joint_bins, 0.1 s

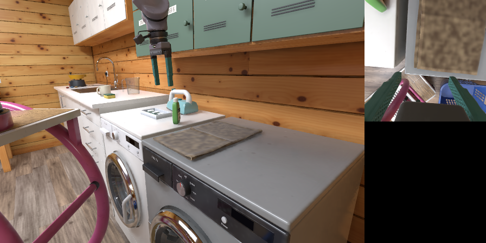R joints -51 26 -11 109 -6 48 -21, 622 273 230, 5 5 -100, 71 -71 1, 80. Camera 792 -479 284, -13 96 -26, 99 13 -3

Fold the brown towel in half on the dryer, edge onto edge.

done
